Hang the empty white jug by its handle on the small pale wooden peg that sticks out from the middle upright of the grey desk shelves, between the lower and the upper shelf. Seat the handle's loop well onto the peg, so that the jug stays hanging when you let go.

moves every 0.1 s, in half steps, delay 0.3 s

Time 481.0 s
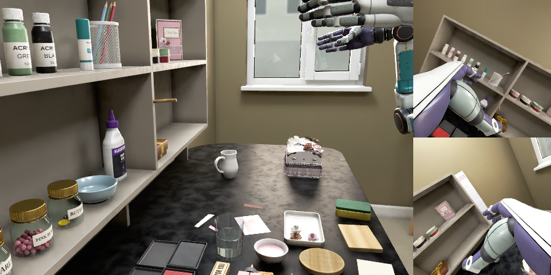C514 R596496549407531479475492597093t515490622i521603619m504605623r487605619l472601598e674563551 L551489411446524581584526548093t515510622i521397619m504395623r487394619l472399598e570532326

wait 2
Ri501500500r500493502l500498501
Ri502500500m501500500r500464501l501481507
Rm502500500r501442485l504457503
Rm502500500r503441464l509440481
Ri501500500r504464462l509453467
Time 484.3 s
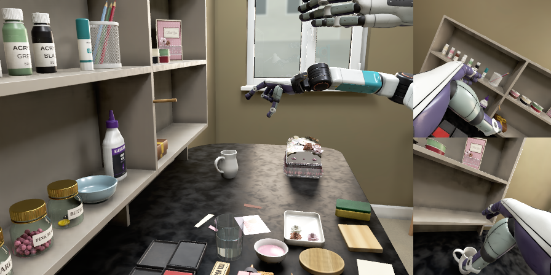C514 R538553554441580507443452566093t515490622i524603619m506605623r491532578l481532571e664535550 L551489411446524581584526548093t515510622i521397619m504395623r487394619l472399598e570532326

R461542525522496472500
R463540524522496472500
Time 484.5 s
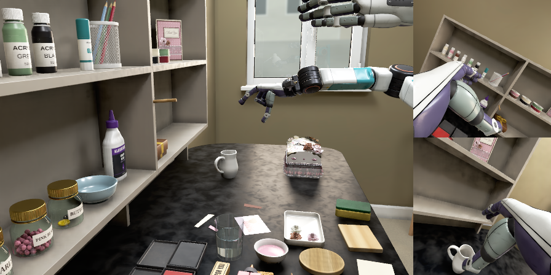C514 R534558557449585513437453561093t515490622i524603619m506605623r491532578l481532571e658529548 L551489411446524581584526548093t515510622i521397619m504395623r487394619l472399598e570532326

R465542523521496470500
R466546524521496470500
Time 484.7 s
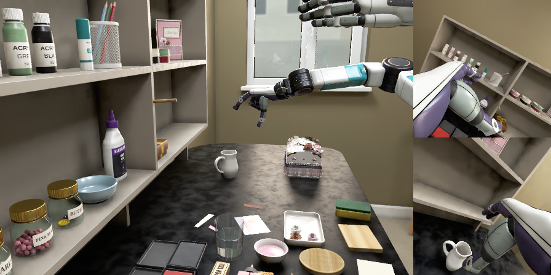C514 R530563561458589520431455556093t515490622i524603619m506605623r491532578l481532571e650524546 L551489411446524581584526548093t515510622i521397619m504395623r487394619l472399598e570532326

R467548526519496472500
R471546525517494473500
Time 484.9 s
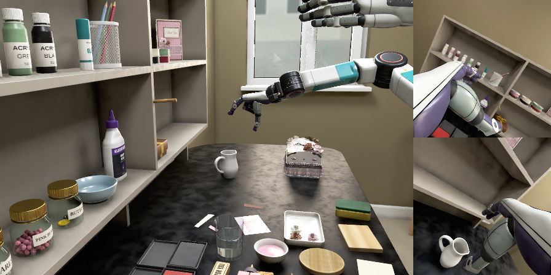C514 R526568564468591527425459551093t515490622i524603619m506605623r491532578l481532571e643520543 L551489411446524581584526548093t515510622i521397619m504395623r487394619l472399598e570532326

R475542523516494474500
R478540521515496477500
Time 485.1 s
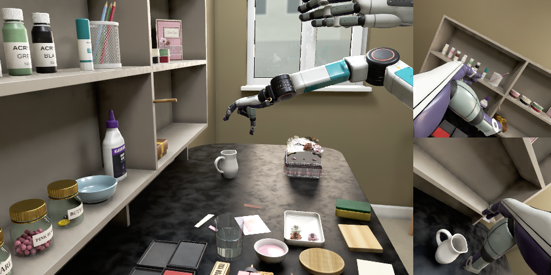C514 R524572566476592531421463548093t515490622i524603619m506605623r491532578l481532571e635517539 L551489411446524581584526548093t515510622i521397619m504395623r487394619l472399598e570532326

R480536517512496479500
R482532516510496483500
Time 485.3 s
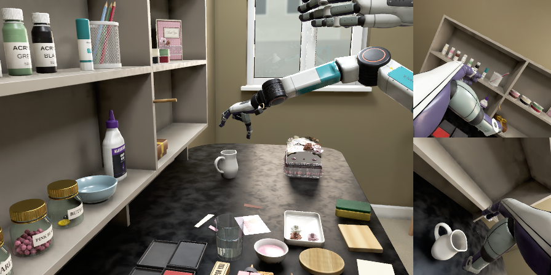C514 R521579570487591539415470543093t515490622i524603619m506605623r491532578l481532571e627517536 L551489411446524581584526548093t515510622i521397619m504395623r487394619l472399598e570532326

R484528516508496487500
R488520511504498492500
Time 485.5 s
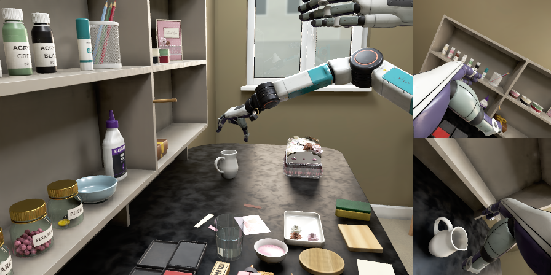C514 R519584573495590543412476540093t515490622i524603619m506605623r491532578l481532571e620519533 L551489411446524581584526548093t515510622i521397619m504395623r487394619l472399598e570532326

hold
hold
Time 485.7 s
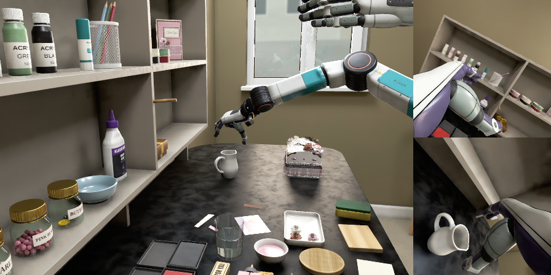C514 R517587575501589546410481538093t515490622i524603619m506605623r491532578l481532571e615521531 L551489411446524581584526548093t515510622i521397619m504395623r487394619l472399598e570532326

R503498500
hold
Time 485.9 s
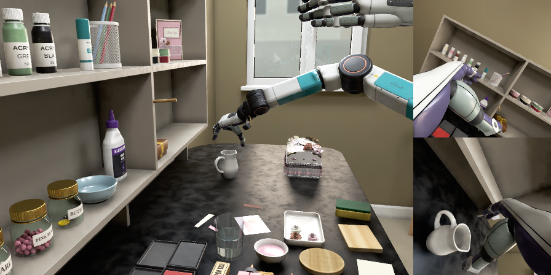C514 R516590576504588548408484537093t515490622i524603619m506605623r491532578l481532571e612523530 L551489411446524581584526548093t515510622i521397619m504395623r487394619l472399598e570532326

hold
R503498500
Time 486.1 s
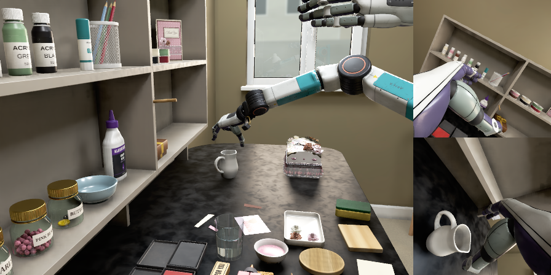C514 R516590576504588548409484537093t515490622i524603619m506605623r491532578l481532571e612523530 L551489411446524581584526548093t515510622i521397619m504395623r487394619l472399598e570532326

hold
R501498502
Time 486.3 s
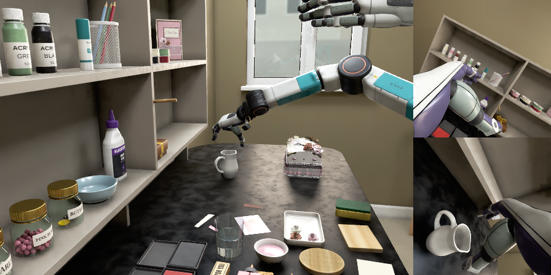C514 R516590577504588548409483537093t515490622i524603619m506605623r491532578l481532571e612523530 L551489411446524581584526548093t515510622i521397619m504395623r487394619l472399598e570532326

hold
hold
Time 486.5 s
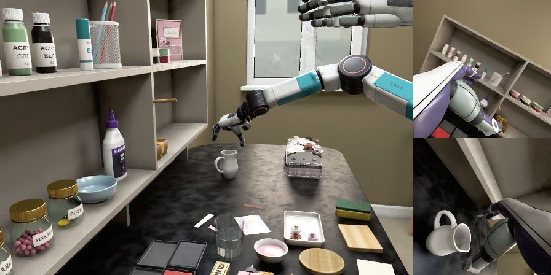C514 R516590577503588548409483537093t515490622i524603619m506605623r491532578l481532571e612523530 L551489411446524581584526548093t515510622i521397619m504395623r487394619l472399598e570532326

R501510494e501508504
R501522492502502499500e500516507
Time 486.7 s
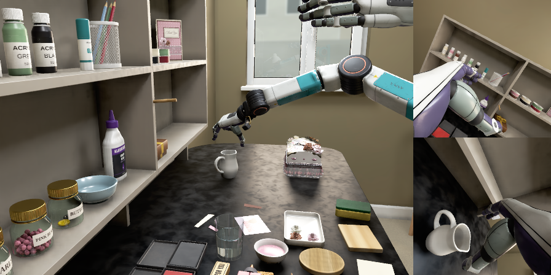C514 R516590577503588548409483537093t515490622i524603619m506605623r491532578l481532571e612523530 L551489411446524581584526548093t515510622i521397619m504395623r487394619l472399598e570532326

R501534494502504499500e497522507
R500540497501504502500e491522504
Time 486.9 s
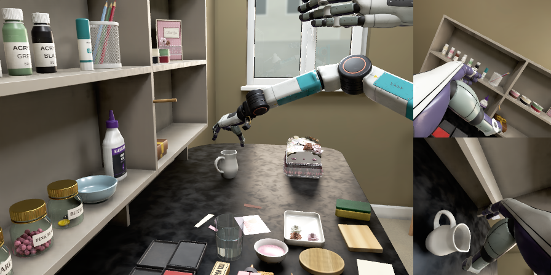C514 R516590577503588548409483537093t515490622i524603619m506605623r491532578l481532571e612523530 L551489411446524581584526548093t515510622i521397619m504395623r487394619l472399598e570532326

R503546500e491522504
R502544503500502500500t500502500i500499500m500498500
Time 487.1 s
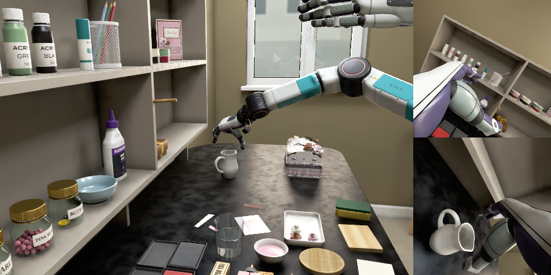C514 R516593576504587549409483538093t515490622i524603619m506605623r491532578l481532571e612525531 L551489411446524581584526548093t515510622i521397619m504395623r487394619l472399598e569532326

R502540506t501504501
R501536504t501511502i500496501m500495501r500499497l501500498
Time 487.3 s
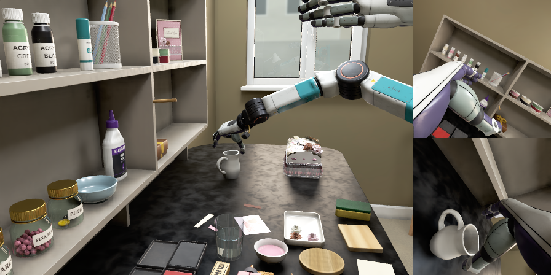C514 R516598576505587549410483539093t515489622i524603619m506605623r491532578l481532571e611527532 L551489411446524581584526548093t515510622i521397619m504395623r487394619l472399598e569532326

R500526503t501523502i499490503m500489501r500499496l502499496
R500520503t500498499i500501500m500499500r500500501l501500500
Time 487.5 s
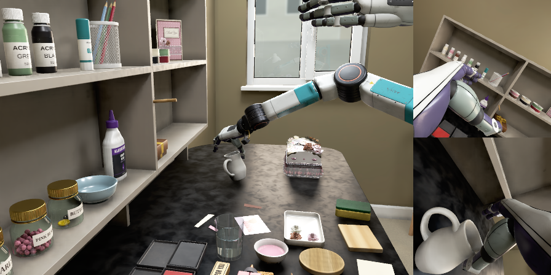C514 R516603576505587548410483540093t515491622i524603619m506604623r491532578l481532571e610529532 L551489411446524581584526548093t515510622i521397619m504395623r487394619l472399598e570532326

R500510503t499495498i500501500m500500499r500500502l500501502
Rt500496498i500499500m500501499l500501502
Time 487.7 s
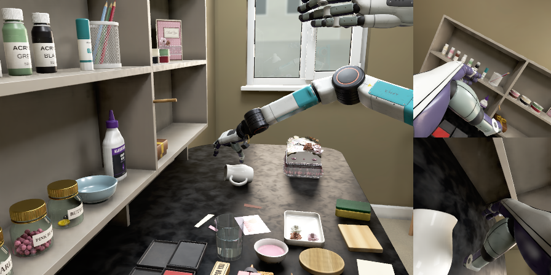C514 R516607577505587549410483540089t515497623i524600620m506601623r492531577l482532570e609531532 L551489411446524581584526548093t515510622i521397619m504395623r487394619l472399598e570532326

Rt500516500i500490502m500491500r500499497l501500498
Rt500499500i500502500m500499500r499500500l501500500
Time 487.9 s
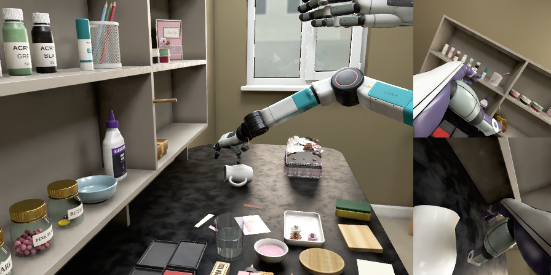C514 R516608577505587549410483540077t516505624i523597621m506597624r492531576l482531569e608533532 L551489411446524581584526548093t515510622i521397619m504395623r487394619l472399598e570532326

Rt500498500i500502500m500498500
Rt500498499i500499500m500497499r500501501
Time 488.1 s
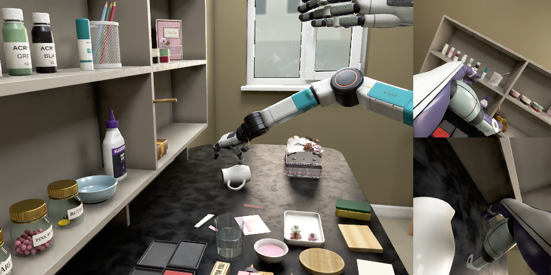C514 R516609577505587549410483540083t515500622i523597621m506598623r492531578l482532570e608533532 L551489411446524581584526548093t515510622i521397619m504395623r487394619l472399598e570532326

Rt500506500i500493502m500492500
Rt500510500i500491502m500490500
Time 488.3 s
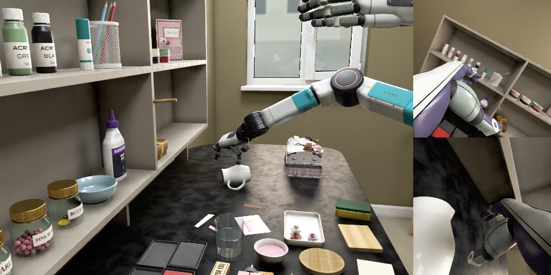C514 R516609577505587549410483540077t515503623i524596621m506595623r491531577l482532569e608533532 L551489411446524581584526548093t515510622i521397619m504395623r487394619l472399598e570532326

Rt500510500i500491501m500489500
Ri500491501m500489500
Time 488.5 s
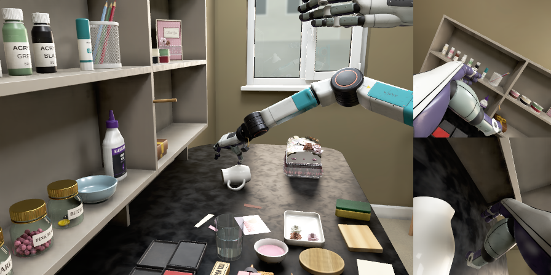C514 R516609577505587549410483540078t515502622i524596621m506594623r491531578l482532570e608533532 L551489411446524581584526548093t515510622i521397619m504395623r487394619l472399598e570532326

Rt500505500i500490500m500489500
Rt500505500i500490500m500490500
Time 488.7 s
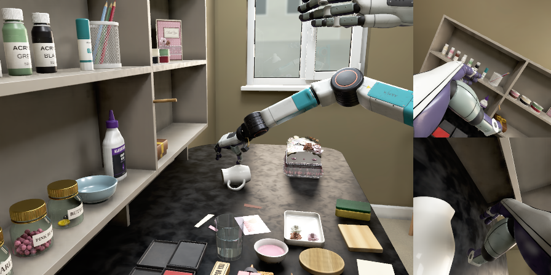C514 R516609577505587549410483540067t515507622i524591623m506588623r491532578l482532570e608533532 L551489411446524581584526548093t515510622i521397619m504395623r487394619l472399598e570532326

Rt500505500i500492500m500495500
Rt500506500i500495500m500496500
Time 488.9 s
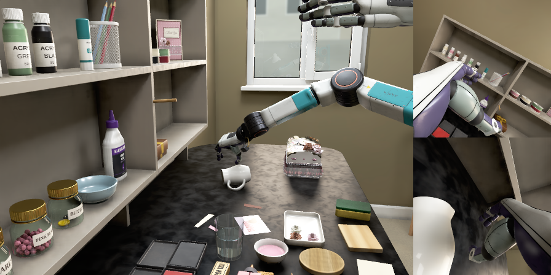C514 R516609577505587549410483540053t515514622i524583623m506579623r491532578l482532570e608533532 L551489411446524581584526548093t515510622i521397619m504395623r487394619l472399598e570532326

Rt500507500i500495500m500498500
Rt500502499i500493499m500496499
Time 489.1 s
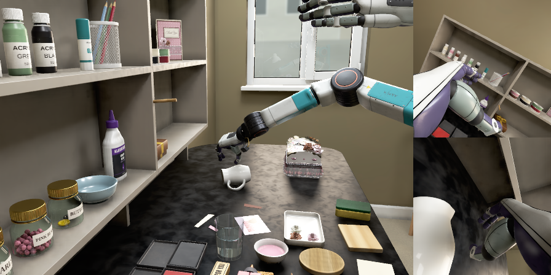C514 R516609577505587549410483540043t515517622i524577623m506572623r491532578l482532570e608533532 L551489411446524581584526548093t515510622i521397619m504395623r487394619l472399598e570532326

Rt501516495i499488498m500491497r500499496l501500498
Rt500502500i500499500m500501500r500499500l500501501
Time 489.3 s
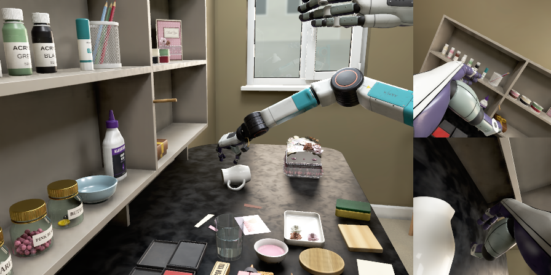C514 R516609577505587549410483540039t515519622i524574623m506571623r491532578l482532570e608533532 L551489411446524581584526548093t515510622i521397619m504395623r487394619l472399598e570532326

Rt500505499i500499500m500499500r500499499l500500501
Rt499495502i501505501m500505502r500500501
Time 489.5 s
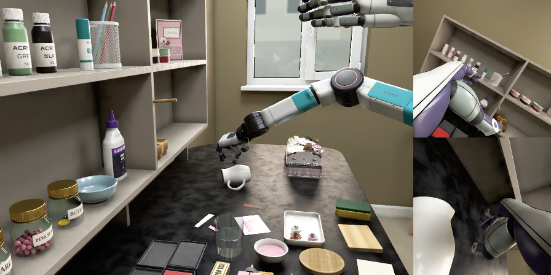C514 R516609577505587549410483540032t515523622i524570623m506569623r491532578l482532570e608533532 L551489411446524581584526548093t515510622i521397619m504395623r487394619l472399598e570532326

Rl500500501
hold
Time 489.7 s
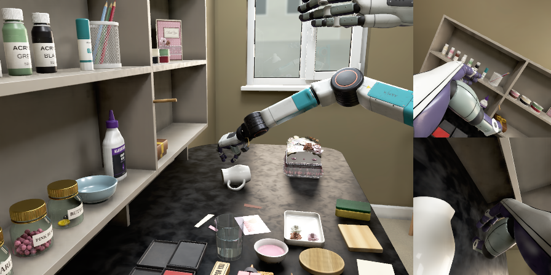C514 R516609577505587549410483540023t516529621i523566623m506567622r492531578l482532569e608533532 L551489411446524581584526548093t515510622i521397619m504395623r487394619l472399598e570532326

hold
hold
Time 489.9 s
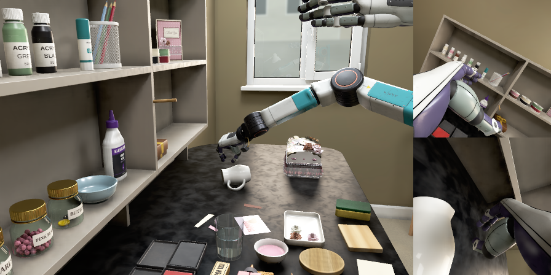C514 R516609577505587549410483540026t515527621i524568623m506568623r492531578l482532570e608533532 L551489411446524581584526548093t515510622i521397619m504395623r487394619l472399598e570532326

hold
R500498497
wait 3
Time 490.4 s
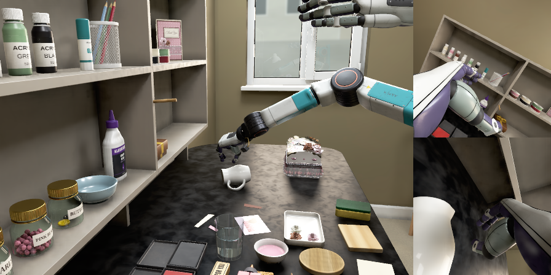C514 R516609577505587549410483540029t515525622i524570623m506570623r492531578l482532570e608533532 L551489411446524581584526548093t515510622i521397619m504395623r487394619l472399598e570532326

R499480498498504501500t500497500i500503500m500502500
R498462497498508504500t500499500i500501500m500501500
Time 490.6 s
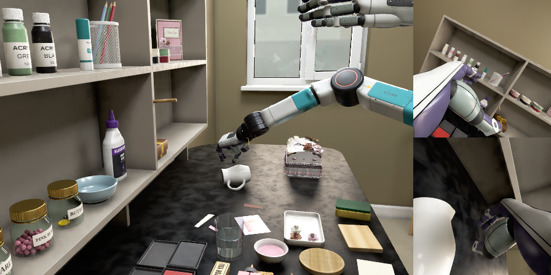C514 R516609577505587549410483540029t515525622i524570623m506570623r492531578l482532570e608533532 L551489411446524581584526548093t515510622i521397619m504395623r487394619l472399598e570532326

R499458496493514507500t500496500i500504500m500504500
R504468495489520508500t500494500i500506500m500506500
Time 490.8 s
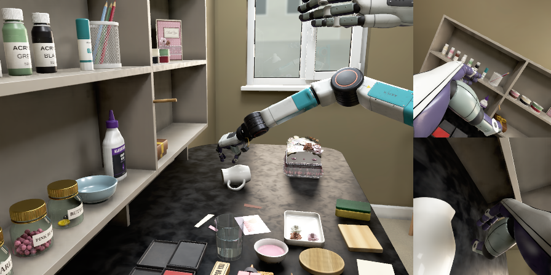C514 R516608577505587548410483540030t515525622i524570623m506570623r492531578l482532570e608533532 L551489411446524581584526548093t515510622i521397619m504395623r487394619l472399598e570532326

R505474494485526510500t500491500i500509500m500509500
R506476491484528512500t500489500i500510500m500510500
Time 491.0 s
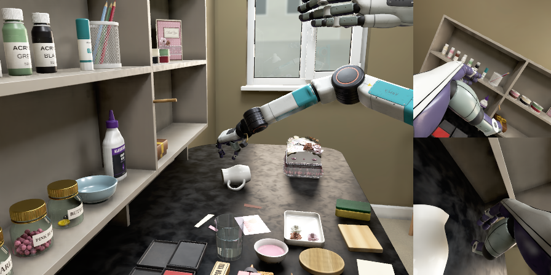C514 R516604576505588547412482544032t515524622i524571623m506571623r492531578l482532570e609531531 L551489411446524581584526548093t515510622i521397619m504395623r487394619l472399598e570532326

R506478488484528512500t500489500i500511500m500511500
R507482485485528510500t500488500i500511499m500511500
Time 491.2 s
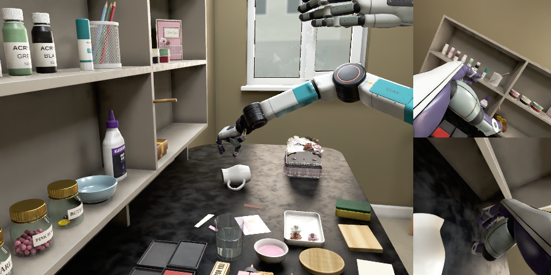C514 R516601575506590542417481552041t515520622i524576623m506576623r492531578l482532570e609529531 L551489411446524581584526548093t515510622i521397619m504395623r487394619l472399598e570532326

R509486481485530510500t500489500i500510499m500511500e504494499
R510488480484530512500t500489500i500510498m500511500
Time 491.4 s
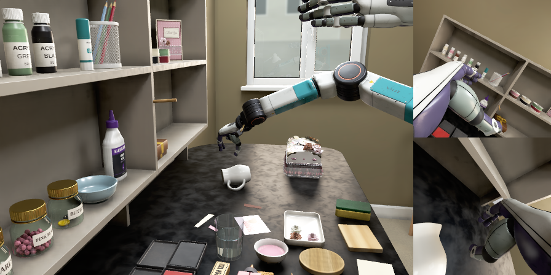C514 R516599574506593537422481559051t515515622i524580623m506581623r492531578l482532570e609528530 L551489411446524581584526548093t515510622i521397619m504395623r487394619l472399598e570532326

R510490480484528512500t500489500i500510498m500511500
R508492480484528512500t500489499i500510497m500510499
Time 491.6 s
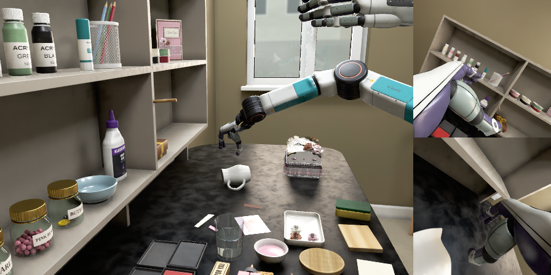C514 R517597571506595530432482571069t515506622i524590623m506589623r492531578l482532570e609527530 L551489411446524581584526548093t515510622i521397619m504395623r487394619l472399598e570532326

R508494480484528512500t500493500i500506498
R509498479484528512500
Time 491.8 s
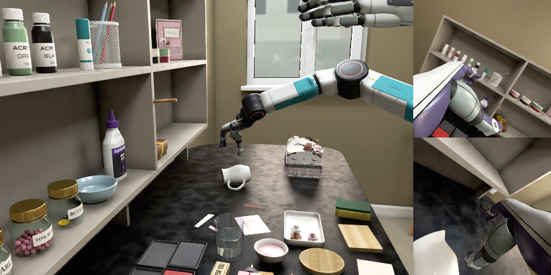C514 R517596569504597523441484579082t515499622i524596621m506597623r492531578l482532570e610526530 L551489411446524581584526548093t515510622i521397619m504395623r487394619l472399598e570531326

R511500477485528510500
R510500476485528510500
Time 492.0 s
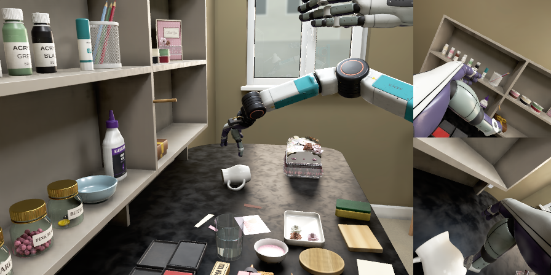C514 R517595567502598519448485584093t515494622i524601620m506602623r492531578l482532570e610526530 L551489411446524581584526548093t515510622i521397619m504395623r487394619l472399598e570532326

R511500477485528510500
R510502480485526510500
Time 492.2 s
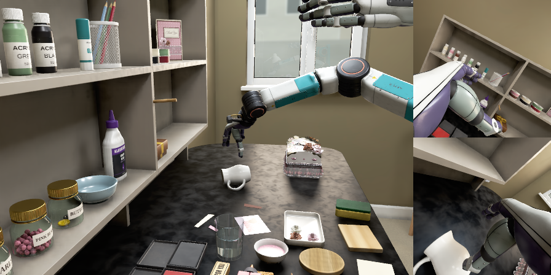C514 R518595564499599512458488590093t515490622i524603619m506604622r492531578l482532570e610525530 L551489411446524581584526548093t515510622i521397619m504395623r487394619l472399598e570532326

R507502483487522509500
R507502485489520508500
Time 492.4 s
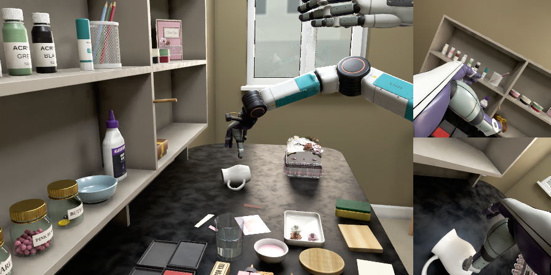C514 R519595561496600507468492594093t515490622i524603619m506605622r492531578l482532570e610524529 L551489411446524581584526548093t515510622i521397619m504395623r487394619l472399598e570531326

R507502485490516507500
R505502487492512506500
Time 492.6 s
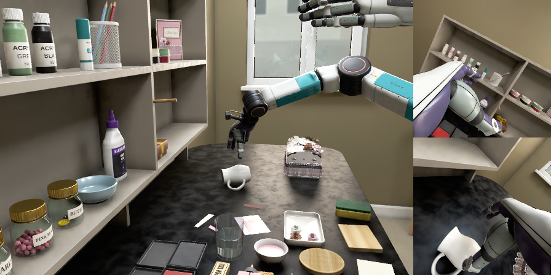C514 R519595559492600501480497598093t515490622i524603619m506605622r492531578l482532570e611524530 L551489411446524581584526548093t515510622i521397619m504395623r487394619l472399598e570531326

R504500492
hold
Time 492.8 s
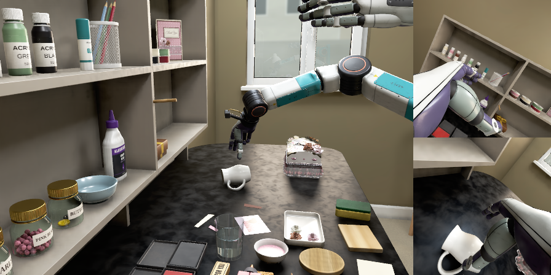C514 R520595557489599498488500599093t515490622i524603619m506605622r492531578l482532570e611523530 L551489411446524581584526548093t515510622i521397619m504395623r487394619l472399598e570531326

hold
hold
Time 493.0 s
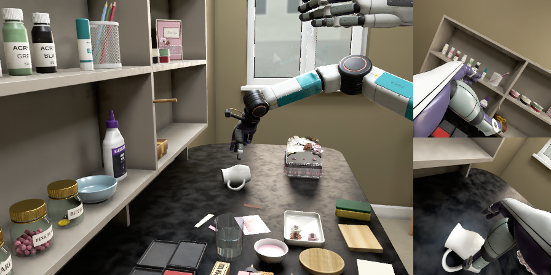C514 R520595556487599496491502600093t515490622i524603619m506605622r492531578l482532570e611523530 L551489411446524581584526548093t515510622i521397619m504395623r487394619l472399598e570531326

R500498500
Ri499500500r499501505l500501502
R500498500500502500500i498500500m499501501r498510524l499505514
Ri498500500m498501501r496538541l494523531
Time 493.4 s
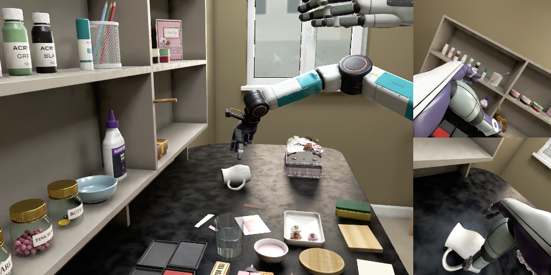C514 R520595555487599496491503600093t515490622i524603619m506605622r492531578l482532570e612523530 L551489411446524581584526548093t515510622i521397619m504395623r487394619l472399598e570531326

R500500500500500500500i498500500m498500500r495564534l491548531
Rr497559515l490558514
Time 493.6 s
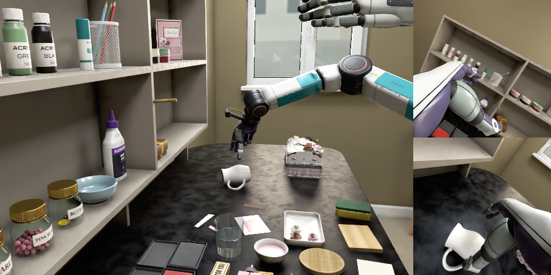C514 R520595555487599496491503600093t515490622i524603619m506605622r491531579l482532571e611523530 L551489411446524581584526548093t515510622i521397619m504395623r487394619l472399598e570531326

Rr501531501l496545497
Rr502512498
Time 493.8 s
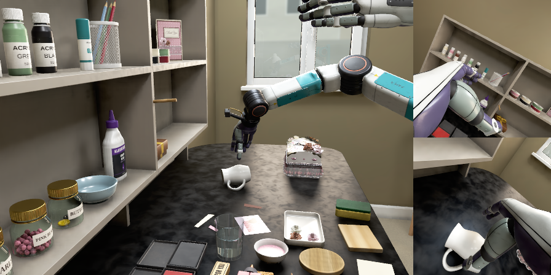C514 R520595555487599496492503600093t515490622i522603619m505606623r488554614l478545595e611523530 L551489411446524581584526548093t515510622i521397619m504395623r487394619l472399598e570531326

Rr501506499l501509495
R502506499r500506499
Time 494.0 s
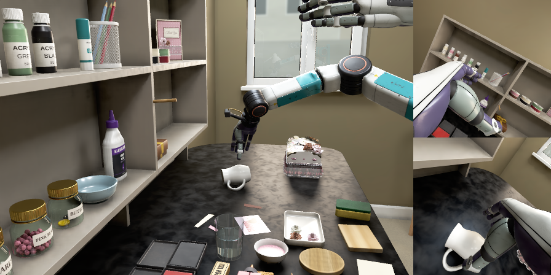C514 R520595555487599496492503600093t515490622i521604619m504605623r486590622l472578606e611523530 L551489411446524581584526548093t515510622i521397619m504395623r487394619l472399598e570531326

R502518496
R502532496e496518505
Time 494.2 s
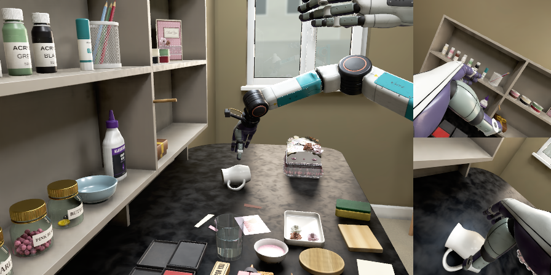C514 R520595555487599496492503600093t515490622i521603619m504605623r488601621l472599600e611523530 L551489411446524581584526548093t515510622i521397619m504395623r487394619l472399598e570531326

R500544497500498500500
R500550497
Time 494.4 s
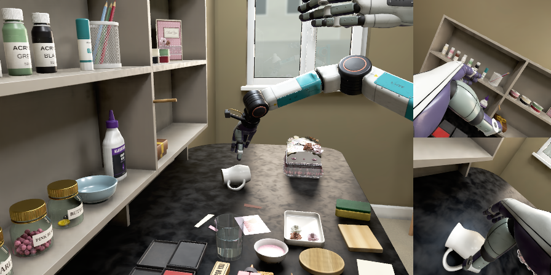C514 R520596555487599496492503600093t515490622i521603619m504605623r488605620l472601598e611523530 L551489411446524581584526548093t515510622i521397619m504395623r487394619l472399598e570531326

R500550497
R500548497
